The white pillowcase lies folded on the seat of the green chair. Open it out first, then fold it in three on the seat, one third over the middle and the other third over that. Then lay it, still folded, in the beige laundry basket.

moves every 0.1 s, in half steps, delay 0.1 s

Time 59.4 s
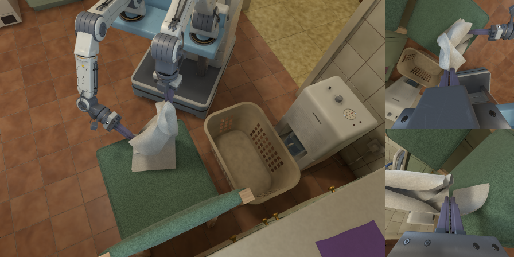C564 R450748352578536448446580475002e414672432 L489688367500600499412500547002e509623436

R412390522434498533500 L513378581497562496500
R413390530434498533500 L507378584495558495500
R415390542434498533500 L500380587493552495500
R416390550436498531500 L494382590493546493500
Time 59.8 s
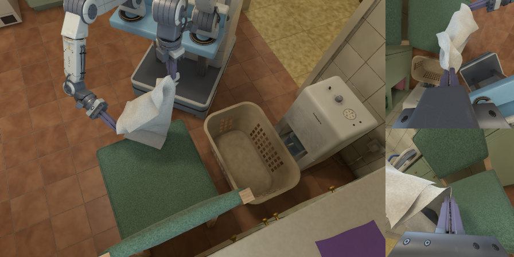C564 R436731355572529438434557450002e408659439 L491669379501600497432503574002e512617448

R417390560436498531500 L488384592491538493500
R418392566436498531500 L483386595491532493500
R419392572434500533500 L481386595489530493500
R423398571438500531500 L478392594489526493500
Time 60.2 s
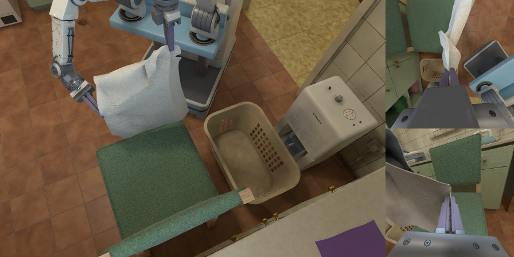C564 R424715364569518430428526436002e403647449 L489651393504600492449509586002e514614460

R443424554455500524500 L485420571493520493500
R466456533474498514500
L498482516500504498500
hold
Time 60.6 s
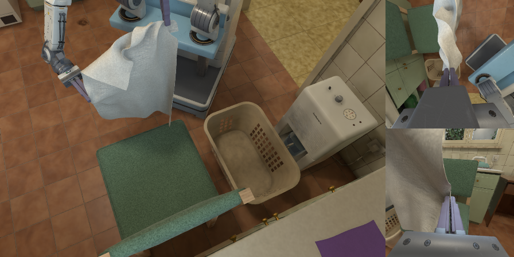C564 R415703372567509427426501432002e399641457 L487640403506599488459514590002e515613466

hold
hold
hold
hold
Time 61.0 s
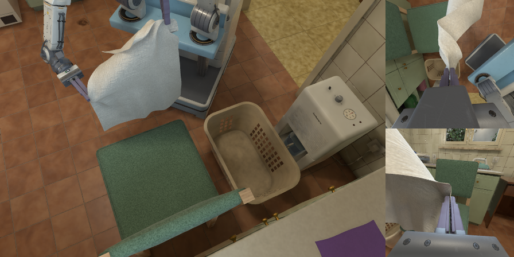C564 R415703373568509427427500432002e399641457 L487639404506599488459513590002e515613466

hold
hold
hold
hold
